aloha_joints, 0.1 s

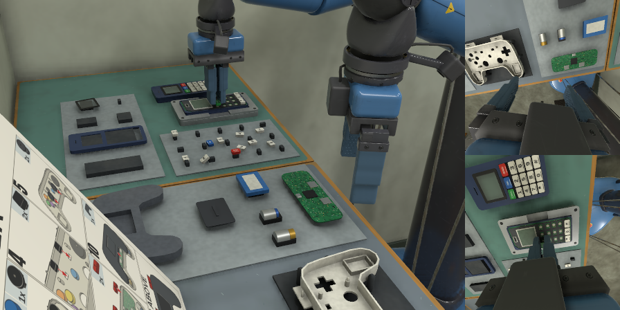R joints 13 -5 108 0 -103 98, 393 -290 36, 0 0 -100, -93 37 0, 9. L joints -14 13 100 0 -113 -31, 494 116 110, 0 0 -100, -71 -71 0, 94. Torso joints 777. Camera 959 420 448, -56 -65 -51, -76 65 1
[-0.236, 0.234, 1.738, 0.000, -1.976, -0.549, 1.00, 0.235, -0.089, 1.890, 0.001, -1.805, 1.718, 0.10, 0.777]

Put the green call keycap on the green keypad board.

[-0.236, 0.234, 1.738, 0.000, -1.976, -0.549, 1.00, 0.243, -0.095, 1.888, 0.001, -1.796, 1.718, 0.07, 0.777]
